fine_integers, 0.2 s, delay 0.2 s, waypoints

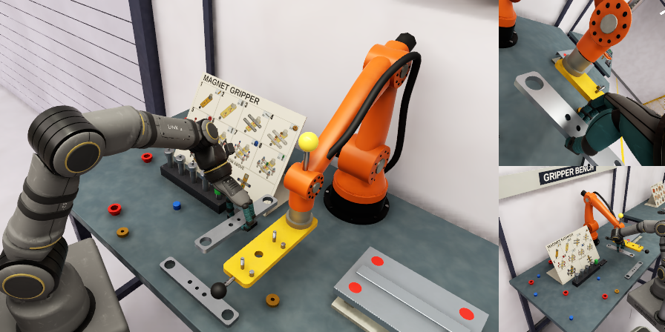R 478 -18 131, 0 0 -100, 25 -97 0, 33, tips 12 16 104, 18 61 105, 4 61 105. Base. Camera 146 -597 782, 42 68 -60, 86 -52 1
47832,-1846,13147,31114,3999,25,3289,1236,1581,10441,1755,6123,10528,378,6136,10498,0,0,0

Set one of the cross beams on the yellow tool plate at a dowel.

47744,-1915,15257,31117,3994,13,1802,1352,3358,10043,1706,5075,10310,401,5455,10271,58,0,0
